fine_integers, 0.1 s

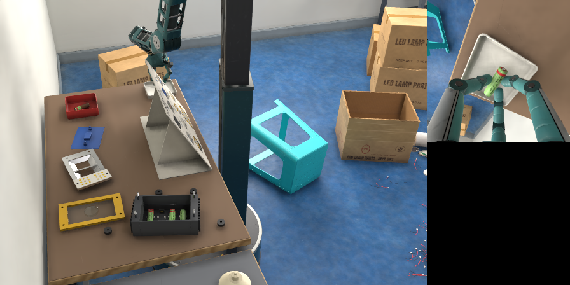R 192 -321 44, 0 0 -100, 98 22 0, 18, tips 0 -23 152, 12 7 151, -13 8 151. Base. Camera 59 1643 1117, -5 -81 -58, -100 6 0
19246,-32055,4392,19611,24502,18,1811,0,-2289,15239,1216,702,15129,-1311,757,15062,0,0,0

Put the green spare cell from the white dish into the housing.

19246,-32064,4583,19504,24588,20,348,0,-1594,15022,828,309,14880,-1191,546,14986,5,0,-2
